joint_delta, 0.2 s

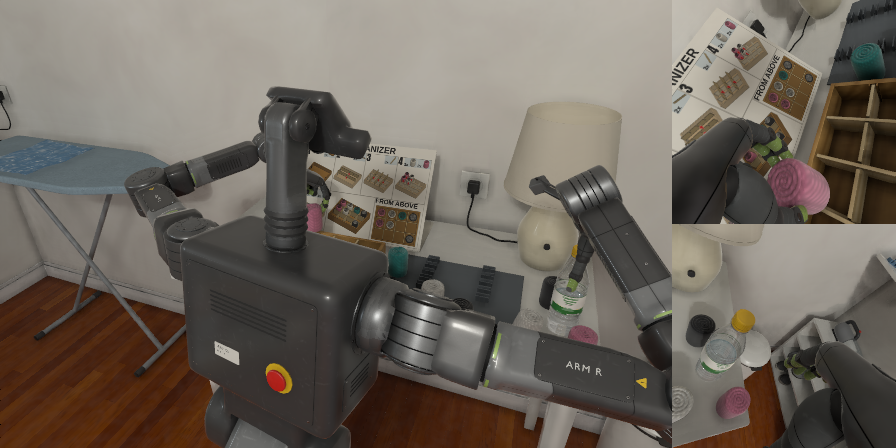R joints 64 82 -23 125 69 -104 61, 410 -414 233, 0 0 -100, 86 -50 0, 96, tips 15 -12 123, 21 106 124, 4 106 125, -13 107 122, -28 104 102. L joints 96 68 -77 103 92 -62 -1, 531 291 149, 1 0 -100, -81 59 -1, 45, tips 15 -15 125, 23 -75 125, 6 -75 125, -11 -43 56, -22 -42 51. Torso joints 184. Camera -417 -391 738, 74 47 -48, 52 -85 -4

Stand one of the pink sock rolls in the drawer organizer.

Rt500500500 L481545510491532503439485t500486498i499507499m501505499r500500500l500500500
